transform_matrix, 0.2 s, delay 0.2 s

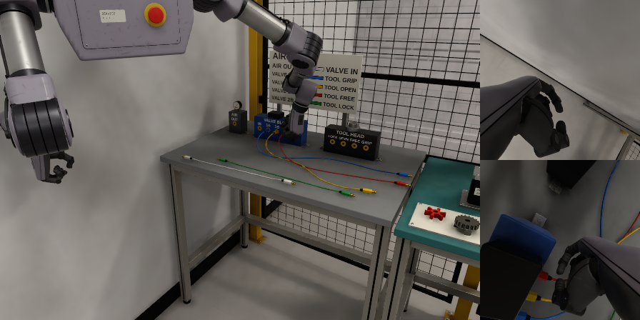R 304 -643 61, 73 36 -58, -59 -9 -80, 0, tips 15 36 108, 22 57 109, 5 43 69, -11 41 62, -27 38 56. L 181 188 120, 28 -78 -56, -11 -60 79, 5, tips 16 -32 108, 22 -61 109, 5 -44 74, -11 -40 66, -27 -37 60. Base. Camera -916 149 559, 83 -40 -39, -44 -90 -2
right matrix: 0.342 -0.594 0.728 0.304 -0.927 -0.088 0.364 -0.643 -0.152 -0.800 -0.581 0.061; gripper: 0.000; thumb: 0.015 0.036 0.108; index: 0.022 0.057 0.109; middle: 0.005 0.043 0.069; ring: -0.011 0.041 0.062; little: -0.027 0.038 0.056
left matrix: 0.955 -0.111 0.276 0.181 0.157 -0.600 -0.785 0.188 0.252 0.793 -0.555 0.120; gripper: 0.005; thumb: 0.016 -0.032 0.108; index: 0.022 -0.061 0.109; middle: 0.005 -0.044 0.074; ring: -0.011 -0.040 0.066; little: -0.027 -0.037 0.060
base: 0.000 0.000 0.000

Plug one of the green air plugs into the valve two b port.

right matrix: 0.466 -0.633 0.618 0.282 -0.873 -0.216 0.437 -0.603 -0.143 -0.744 -0.653 0.096; gripper: 0.006; thumb: 0.015 0.032 0.109; index: 0.022 0.060 0.109; middle: 0.005 0.043 0.074; ring: -0.012 0.040 0.066; little: -0.027 0.038 0.059
left matrix: 0.955 -0.110 0.276 0.181 0.157 -0.600 -0.784 0.188 0.252 0.792 -0.556 0.120; gripper: 0.006; middle: 0.005 -0.044 0.075
